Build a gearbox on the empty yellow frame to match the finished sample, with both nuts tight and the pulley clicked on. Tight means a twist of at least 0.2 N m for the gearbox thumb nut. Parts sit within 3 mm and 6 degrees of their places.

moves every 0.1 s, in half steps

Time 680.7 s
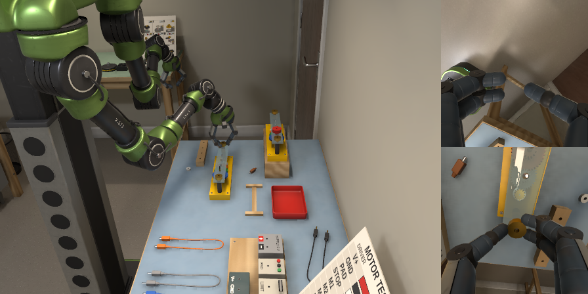C531 R497685575499600501401499484017t500484645i512517647m488518647e438646497 L435675698500600500589500546022t500520630i512481630m488481631e421649608

R499498497498546499500
R499500497498546499500
R499500497500546500500
R499500497500546500500
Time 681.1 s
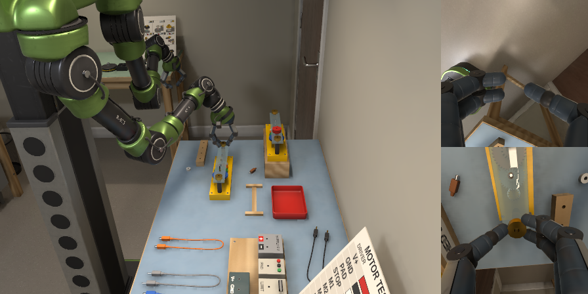C531 R497685574499600500401499512017t500484645i512517647m488518647e439643501 L435675698500600500589500546022t500520630i512481630m488481631e421649608

R499500497500546500500
R499500497500546500500
R499500497498544499500
R499500497498544499500
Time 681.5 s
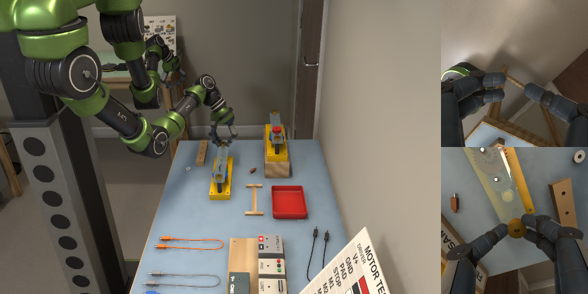C531 R496685574499600501408499538017t500484645i512517647m488518647e441640505 L435675698500600500589500546022t500520630i512481630m488481631e421649608

R499500497500546500500
R499500497500546500500
R499500497500546500500
R499500497500546500500
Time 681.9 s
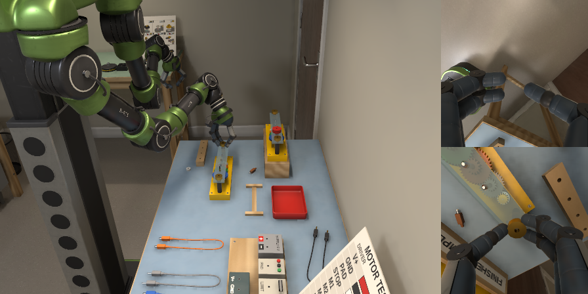C531 R496685574500600501421499562017t500484645i512517647m488518647e443637509 L435675698500600500589500546022t500520630i512481630m488481631e421649608

R499500497500546500500
R499500497500542500500
R499500497500530500500
hold
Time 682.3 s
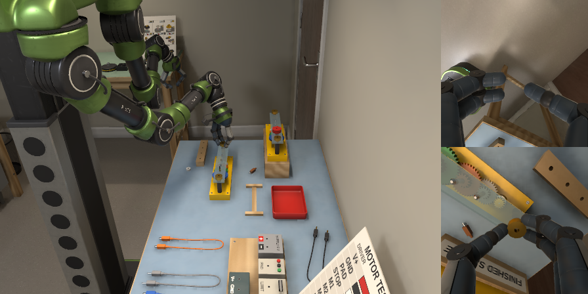C531 R496685574500600501439499579017t500484645i512517647m488518647e445633512 L435675698500600500589500546022t500520630i512481630m488481631e421649608

hold
hold
hold
R500500500500484500500t500504499i500496499m500496499
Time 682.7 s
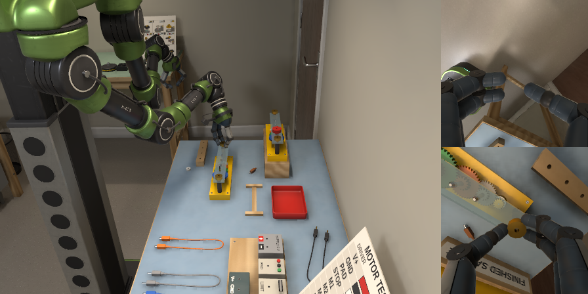C531 R496685574500600501441499581017t500484645i512517647m488518647e445633512 L435675698500600500589500546022t500520630i512481630m488481631e421649608

R500500500500468500500t500501500i500499500m500499500
R500498500500458500500t500498500i500501500m500502500
R498500499500454500500t500497500i500503500m500503500
R499500497500454500500t500496500i500503500m500505500
